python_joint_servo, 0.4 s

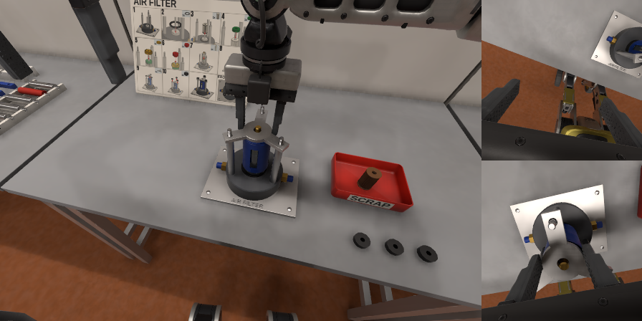R joints 105 14 -96 91 -76 88 -97, 424 -1 167, 0 0 -100, -13 -99 0, 55. L joints -16 134 43 114 -44 89 -134, 331 229 314, 0 0 -100, 0 -100 0, 110. Torso joints 407. Base. Head 5 50. Camera 116 7 426, 64 6 -77, 9 -100 0
right.servo_j([1.826, 0.246, -1.674, 1.584, -1.321, 1.528, -1.695])
right.gripper.move(0.055)
left.servo_j([-0.272, 2.333, 0.744, 1.991, -0.768, 1.549, -2.335])
left.gripper.move(0.110)
torso.move(0.407)
base.move(0.000, 0.000, 0.000)
head.move(0.086, 0.873)

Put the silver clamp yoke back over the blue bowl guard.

right.servo_j([1.827, 0.247, -1.673, 1.585, -1.321, 1.528, -1.693])
right.gripper.move(0.068)
head.move(0.086, 0.871)
